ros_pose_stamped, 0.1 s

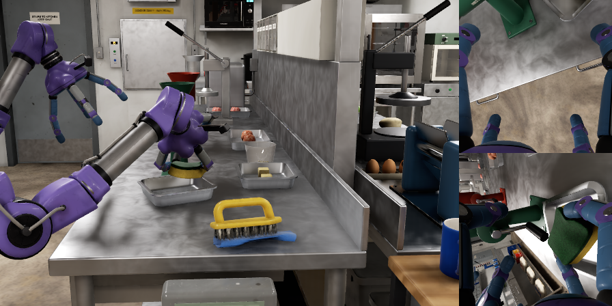R 736 -158 1028, 62 60 -51, -74 24 -63, 113, tips 0 -67 179, 67 0 179, 0 66 179, -67 0 179. L 629 153 1092, 46 -23 -86, -37 -93 5, 195, tips 0 110 179, 110 0 179, 0 -110 179, -110 0 179. Camera -88 -1166 1308, 68 70 -22, 71 -70 0
right_pose: {position: {x: 0.7361, y: -0.1578, z: 1.0285}, orientation: {x: -0.615, y: 0.612, z: -0.011, w: 0.497}}
right_gripper: {position: 0.1134}
right_thumb: {thumb_x: 0.0000, thumb_y: -0.0665, thumb_z: 0.1786}
right_index: {index_x: 0.0672, index_y: 0.0004, index_z: 0.1791}
right_middle: {middle_x: 0.0003, middle_y: 0.0664, middle_z: 0.1791}
right_ring: {ring_x: -0.0667, ring_y: -0.0001, ring_z: 0.1786}
left_pose: {position: {x: 0.6293, y: 0.1526, z: 1.0915}, orientation: {x: 0.947, y: -0.174, z: 0.259, w: 0.074}}
left_gripper: {position: 0.1954}
left_thumb: {thumb_x: 0.0000, thumb_y: 0.1097, thumb_z: 0.1788}
left_index: {index_x: 0.1098, index_y: 0.0000, index_z: 0.1788}
left_middle: {middle_x: 0.0001, middle_y: -0.1098, middle_z: 0.1788}
left_ring: {ring_x: -0.1098, ring_y: 0.0000, ring_z: 0.1788}

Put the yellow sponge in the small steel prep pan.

right_pose: {position: {x: 0.7218, y: -0.1414, z: 1.0283}, orientation: {x: -0.649, y: 0.581, z: 0.023, w: 0.491}}
right_gripper: {position: 0.1105}
right_thumb: {thumb_x: 0.0000, thumb_y: -0.0667, thumb_z: 0.1784}
right_index: {index_x: 0.0632, index_y: 0.0024, index_z: 0.1787}
right_middle: {middle_x: 0.0027, middle_y: 0.0635, middle_z: 0.1788}
right_ring: {ring_x: -0.0671, ring_y: 0.0000, ring_z: 0.1785}
left_pose: {position: {x: 0.6293, y: 0.1527, z: 1.0915}, orientation: {x: 0.947, y: -0.174, z: 0.259, w: 0.074}}
